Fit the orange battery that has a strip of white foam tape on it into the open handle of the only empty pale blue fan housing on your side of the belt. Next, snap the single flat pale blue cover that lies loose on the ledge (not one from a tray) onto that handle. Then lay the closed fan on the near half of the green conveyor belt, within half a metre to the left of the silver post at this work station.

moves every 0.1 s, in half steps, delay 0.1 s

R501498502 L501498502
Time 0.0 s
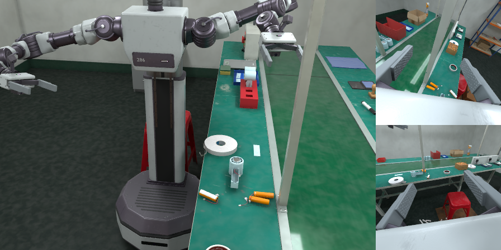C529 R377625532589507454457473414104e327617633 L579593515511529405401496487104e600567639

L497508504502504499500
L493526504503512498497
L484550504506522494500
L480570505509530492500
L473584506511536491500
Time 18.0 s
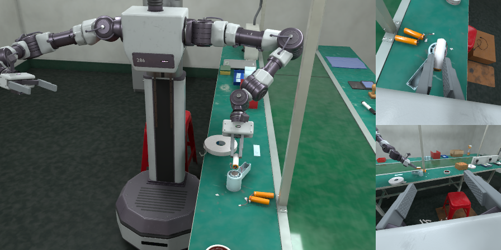C529 R377625532589507454457473414104e327617633 L546682511487564424401501517018e601599594

L542498545501544502500e521518603
L541500544501540502500e513508576
L540508542502536499500e508498551
L529518532502526499500e504494519
L517528518500516500500e501494493
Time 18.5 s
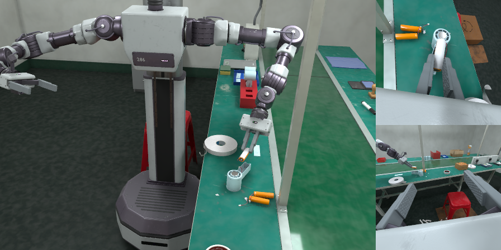C529 R377625532589507454457473414104e327617633 L555682521463564433413500549018e606602617

L506526506
hold
L501502502
hold
hold
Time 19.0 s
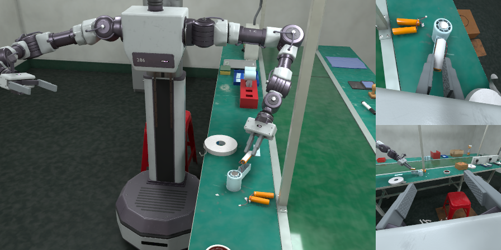C529 R377625532589507454457473414104e327617633 L557687523458564436416500555018e606602616

hold
hold
L497498499
hold
hold
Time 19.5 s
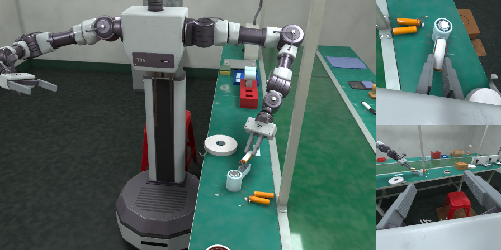C529 R377625532589507454457473414104e327617633 L557687523458564436416500555018e606602616

hold
hold
hold
hold
hold
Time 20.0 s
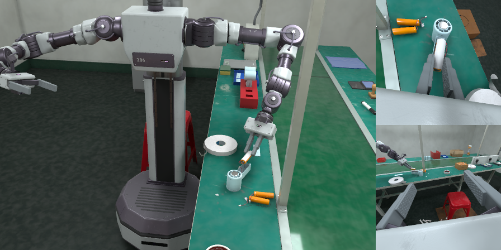C529 R377625532589507454457473414104e327617633 L557687523458564436416500555018e606602615

hold
hold
hold
hold
hold
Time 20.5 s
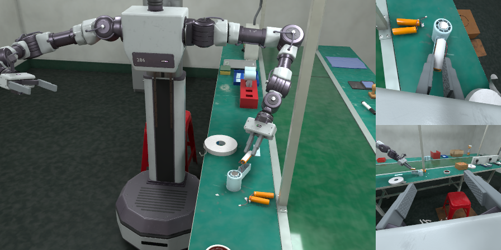C529 R377625532589507454457473414104e327617633 L557687523458564436416500555018e606602615

hold
hold
hold
hold
hold
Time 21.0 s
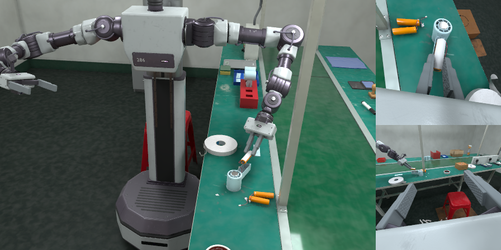C529 R377625532589507454457473414104e327617633 L557687523458564436416500555018e606602615

L490508487
L482518476
L480530472502500499500
L487536485
L494530494
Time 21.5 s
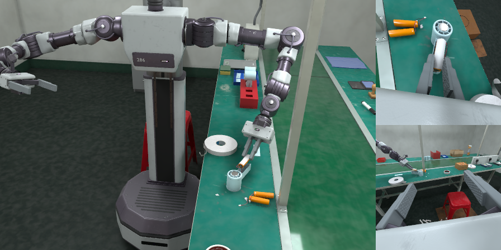C529 R377625532589507454457473414104e327617633 L555690519458564436416500555018e605602609

L498520501498500501515
L500510504498500501510
hold
hold
hold
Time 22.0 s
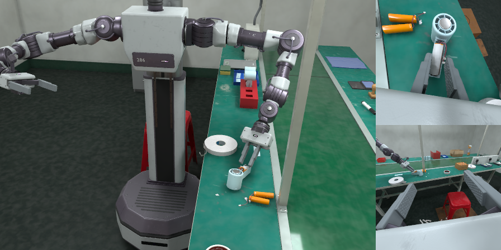C529 R377625532589507454457473414104e327617633 L554695519458564436416500555028e604604604

hold
hold
hold
hold
hold
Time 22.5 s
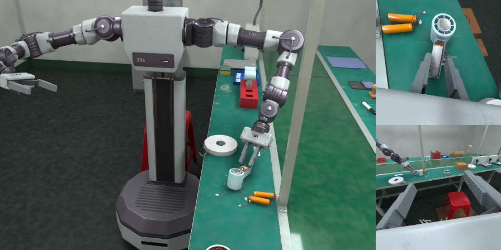C529 R377625532589507454457473414104e327617633 L554695519458564436416500555028e604604604

hold
hold
hold
hold
hold
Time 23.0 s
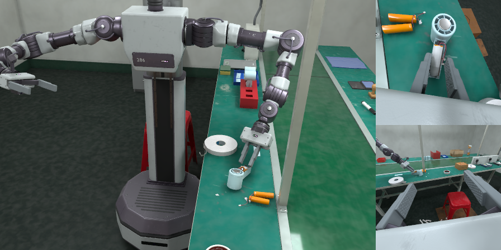C529 R377625532589507454457473414104e327617633 L554695519458564436416500555028e604604604

hold
L490488503498498501500
L481480504497498502500
L472484500497498502500
L472500495497498502500
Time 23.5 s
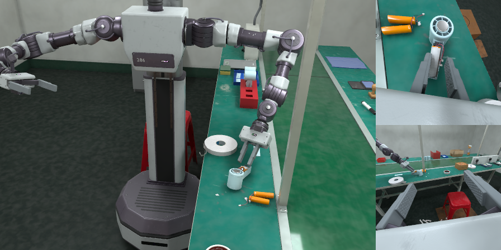C529 R377625532589507454457473414104e327617633 L552693519458563435416500554028e604603605

L479514491
L490520494498500501500e491516480
L497520495
L500520500
L500522500
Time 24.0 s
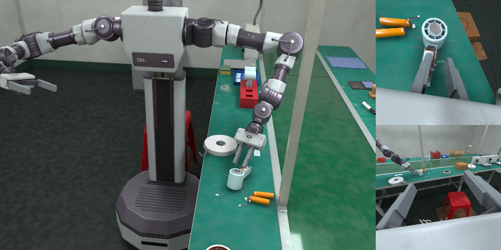C529 R377625532589507454457473414104e327617633 L548695517458562433416500554027e603606601

L500524500
L503522501
hold
hold
hold
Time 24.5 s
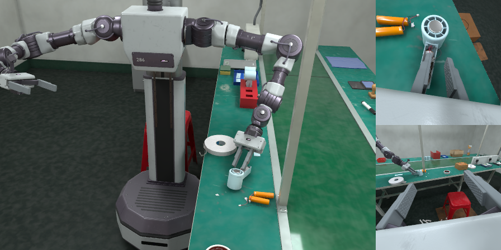C529 R377625532589506454457473414104e327617633 L547697516458560433416501554027e602607599

hold
hold
hold
L505514504
hold
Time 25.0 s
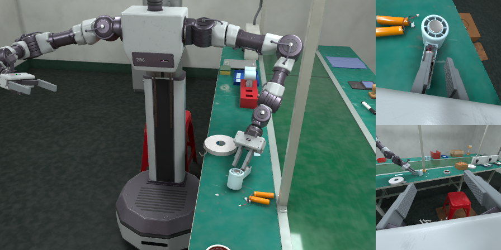C529 R377625532589506454457473414104e327617633 L547697516458560433416501554027e602607599

hold
hold
hold
hold
hold
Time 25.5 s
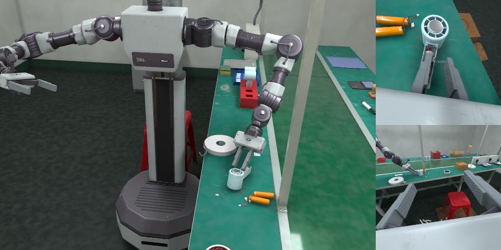C529 R377625532589506454457473414104e327617633 L547697516458560433416501554027e602607599

hold
hold
hold
hold
hold
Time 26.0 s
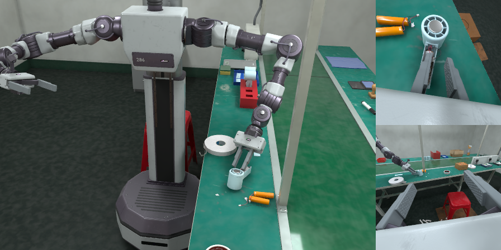C529 R377625532589506454457473414104e327617633 L547697516458560433416501554027e602607599

hold
hold
hold
hold
hold
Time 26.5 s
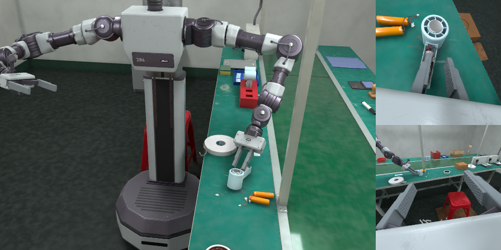C529 R377625532589506454457473414104e327617633 L547697516458560433416501554027e602607599

hold
hold
hold
hold
hold
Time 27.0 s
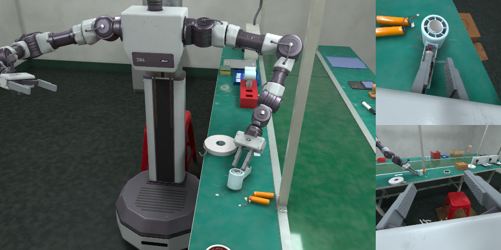C529 R377625532589506454457473414104e327617633 L547697516458560432416501554027e602607599

hold
hold
hold
hold
hold
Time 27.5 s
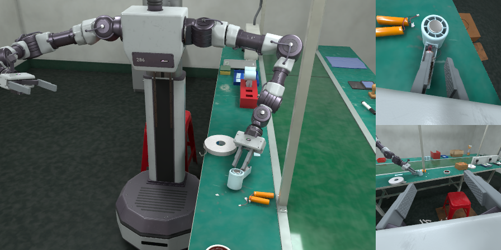C529 R377625532589506454457473414104e327617633 L547697516458560432416501554027e602607599

hold
hold
hold
hold
hold
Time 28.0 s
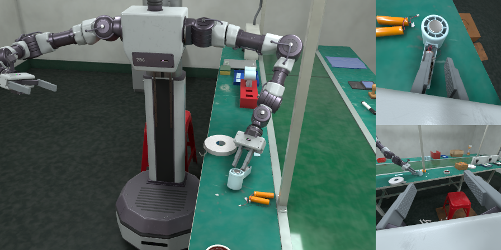C529 R377625532589506454457473414104e327617633 L547697516458560432416501554027e602607599

hold
hold
hold
hold
hold
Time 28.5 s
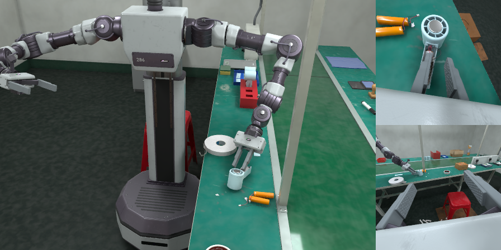C529 R377625532589506454457473414104e327617633 L547697516458560432416501554027e602607599

hold
hold
hold
hold
hold
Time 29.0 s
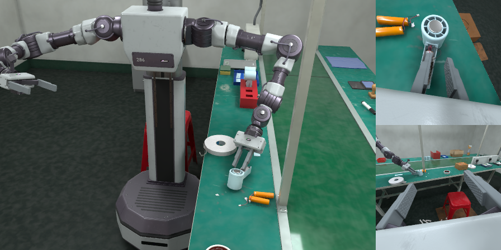C529 R377625532589506454457473414104e327617633 L547697516458560432416501554027e602607599

hold
hold
hold
hold
hold
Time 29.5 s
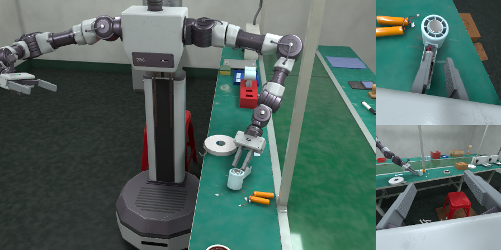C529 R377625532589506454457473414104e327617633 L547697516458560432416501554027e602607599

hold
hold
hold
hold
hold
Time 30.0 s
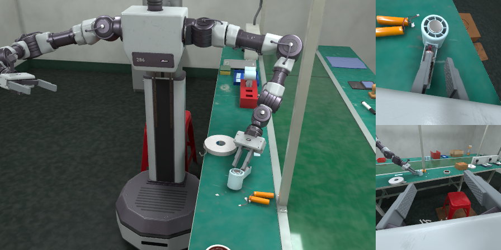C529 R377625532589506454457473414104e327617633 L547697516458560432416501554027e602607599

hold
hold
hold
hold
hold
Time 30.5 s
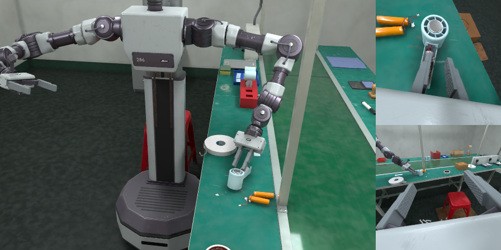C529 R377625532589506454457473414104e327617633 L547697516458560432416501554027e602607599

hold
hold
hold
hold
hold
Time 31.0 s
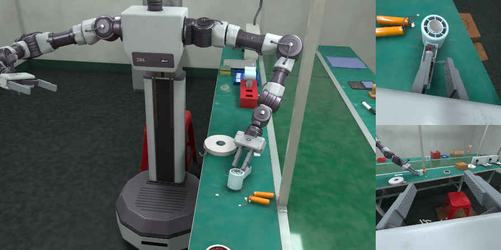C529 R377625532589506454457473414104e327617633 L547697516458560432416501554027e602607599

hold
hold
hold
hold
hold
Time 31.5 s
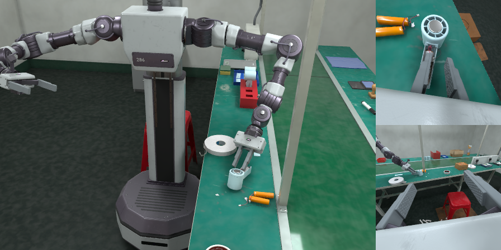C529 R377625532589506454457473414104e327617633 L547697516458560432416501554027e602607599

hold
hold
hold
hold
hold
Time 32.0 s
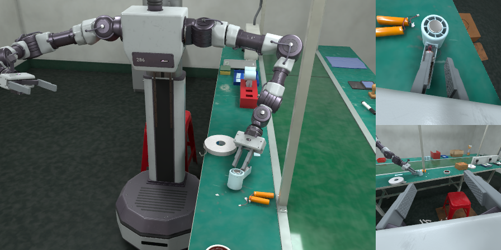C529 R377625532589506454457473414104e327617633 L547697516458560432416501554027e602607599

hold
hold
hold
hold
hold
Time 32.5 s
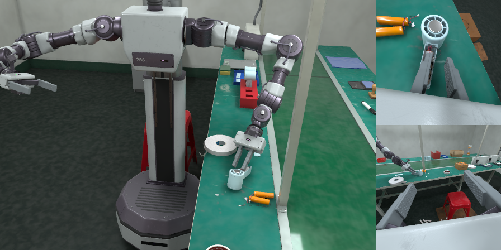C529 R377625532589506454457473414104e327617633 L547697516458560432416501554027e602607599

hold
hold
hold
hold
hold
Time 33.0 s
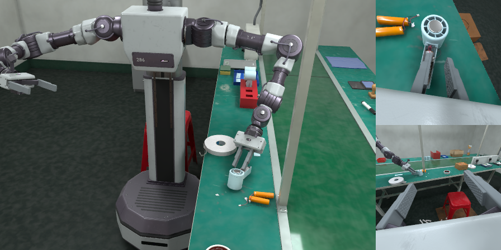C529 R377625532589506454457473414104e327617633 L547697516458560432416501554027e602607599

hold
hold
hold
hold
hold
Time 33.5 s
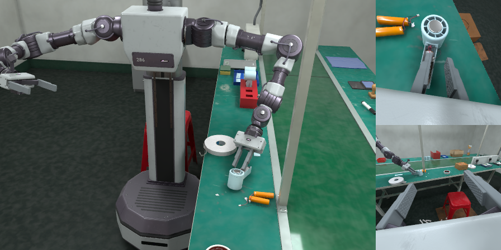C529 R377625532589506454457473414104e327617633 L547697516458560432416501554027e602607599

hold
hold
hold
hold
hold
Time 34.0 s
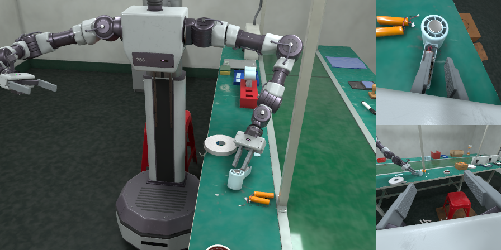C529 R377625532589506454457473414104e327617633 L547697516458560432416501554027e602607599

hold
hold
hold
L505506504
L505498504
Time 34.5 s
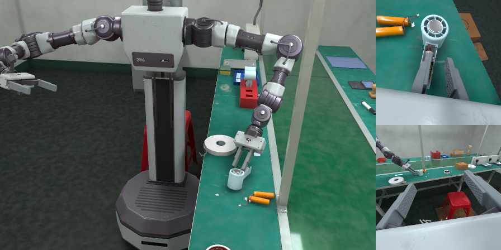C529 R377625532589506454457473414104e327617633 L547697516458560432416501554027e602607599

L505492504
L505484504
L502478503
L502478503
L499486503
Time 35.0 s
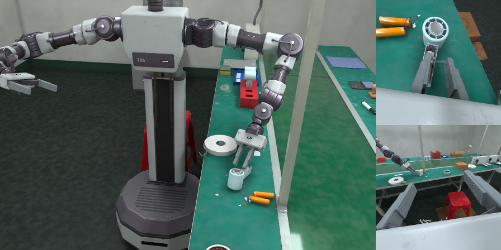C529 R377625532589507454457473414104e327617633 L548695517458562433416500554028e603606601

hold
hold
hold
hold
hold
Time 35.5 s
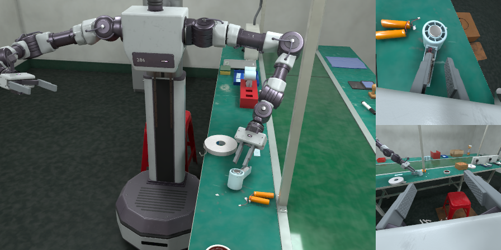C529 R377625532589507454457473414104e327617633 L548694517458562434416500554028e604605602

hold
hold
hold
L501500502507500496504
L501502502514500492500
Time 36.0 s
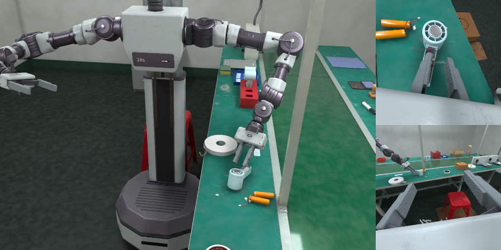C529 R377625532589507454457473414104e327617633 L548694517458562434416500554028e604605602

L501502497523500485500
L503504496530500481500
L504502495536500478500
L507504496536500478504
L507502496536500475500
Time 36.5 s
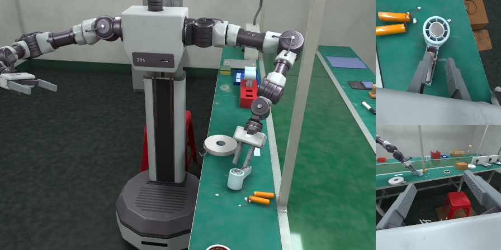C529 R377625532589507454457473414104e327617633 L549695516466578447416500554032e602604597

L507502496536500475503
L505500497537500477500e456480405
L506500499536498478500
L504500500532498480500
L504502500525500484500
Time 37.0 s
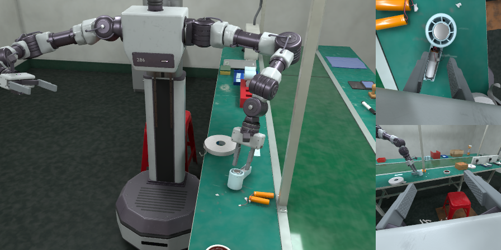C529 R377625532589507454457473414104e327617633 L550695515482594472416500553039e595600580

L502508499516500488500
L500514500508500493504
L500514500
L501506502502500499500
L501500502500500500497
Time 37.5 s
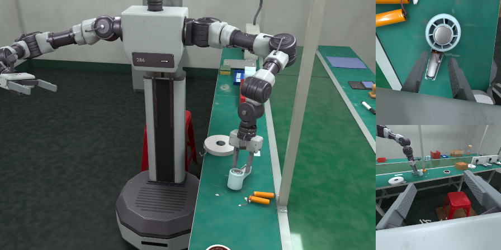C529 R377625532589507454457473414104e327617633 L550697514490598484415500553043e588599570

hold
L500498500500500500500
hold
hold
hold
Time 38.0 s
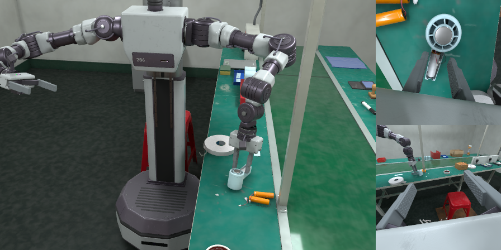C529 R377625532589507454457473414104e327617633 L550697514490598484415500553040e588599570

L504498500
L507498496
L509500492
L507500492
L507500492
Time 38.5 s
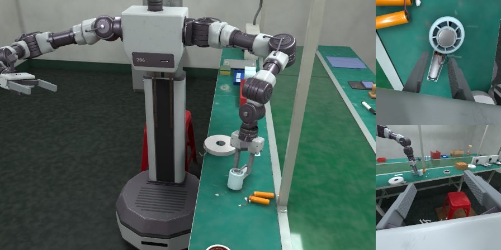C529 R377625532589507454457473414104e327617633 L552697513490598485415500553040e588599570

L507498492
L507496492
L506496494
L503498496
hold
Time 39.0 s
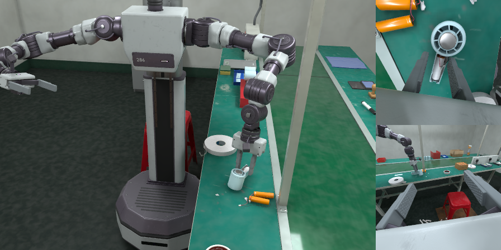C529 R377625532589507454457473414104e327617633 L553697511490598485415500553040e587599569

hold
L501498502
hold
hold
hold
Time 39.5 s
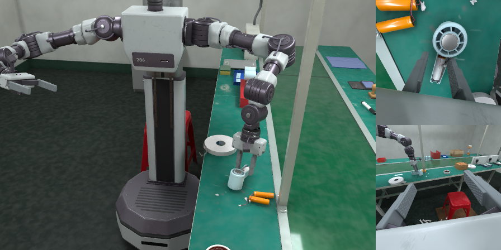C529 R377625532589507454457473414104e327617633 L553697511490598485415500553040e587599569

hold
hold
hold
hold
hold
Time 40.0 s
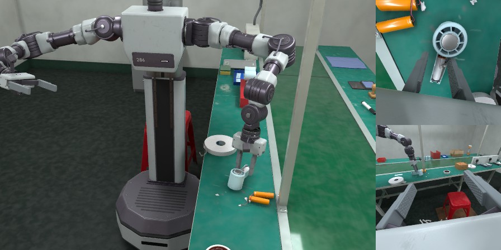C529 R377625532589507454457473414104e327617633 L553697511490598485415500553040e587599569

hold
hold
hold
hold
L501490506497500502500
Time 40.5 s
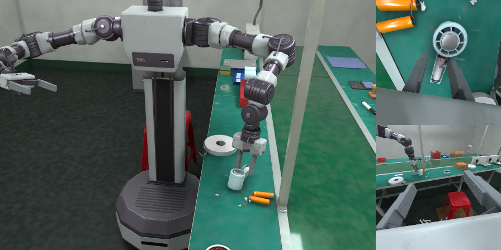C529 R377625532589507454457473414104e327617633 L553697511490598485415500553040e587599569

L501482511493500504500
L501480513486500508500
L500486516482500513500
L499492519477498515500
L497492520473498517500
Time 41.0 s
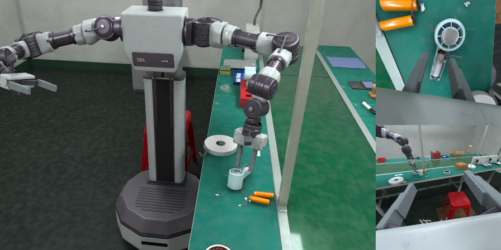C529 R377625532589507454457473414104e327617633 L553694513485596476415500553040e592599576

L496490518475498516500
L497490515478500514500
L499492510484500512500
L499494507488500507500
L500496504493500504500
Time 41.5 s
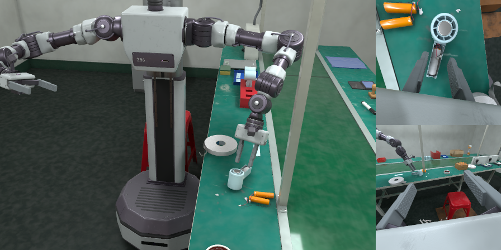C529 R377625532589507454457473414104e327617633 L552692516475588459415500552040e600601591

L500498504
hold
hold
hold
L494500501494500506500
L488500500485500511500
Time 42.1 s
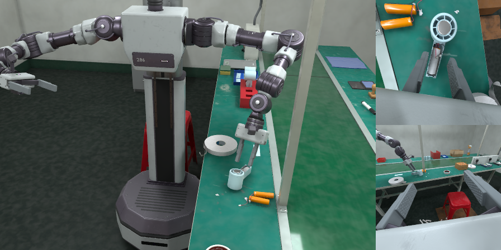C529 R377625532589507454457473414104e327617633 L552692517474587457415500552040e601601594

L482502501477502515500
L480500502470502519500
L478500501466502521500
L478500501466500521500
L481502499472500516500
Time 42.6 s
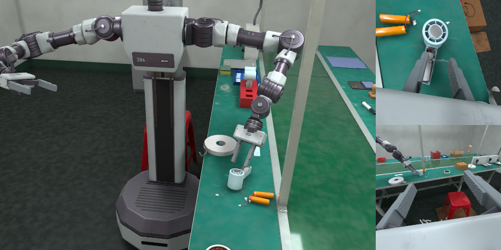C529 R377625532589507454457473414104e327617633 L548693516462572441415499553040e603603600

L488506500479500512500
L492512498488500507500
L496516500
L500512504
L505506509
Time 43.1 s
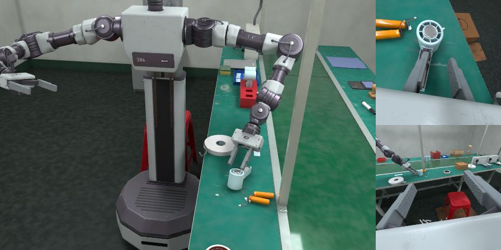C529 R377625532589507454457473414104e327617633 L545695516458561433415500553040e603607600

L507502512
L510500513
L514490513
L519480510
L527474508
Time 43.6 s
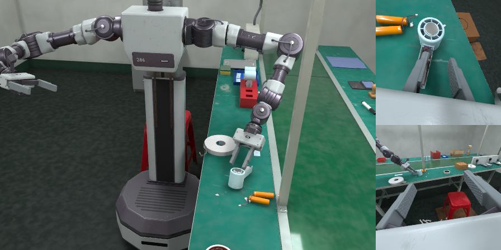C529 R377625532589507454457473414104e327617633 L547695518458561433415500553040e603606601

L531478506
L522486506
L511494503
hold
hold
